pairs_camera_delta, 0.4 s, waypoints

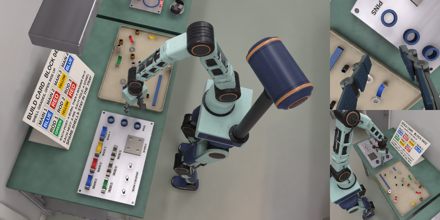R -146 -12 1697, -11 42 90, -74 57 -35, 59. Base. Camera 1641, 10 -42 -90

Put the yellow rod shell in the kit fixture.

position x=+38 y=-134 z=+69 rotation rx=-1.6 ry=+6.6 rz=+13.6 grip=-1 | base forward=+0 left=+0 turn_left=+0.0
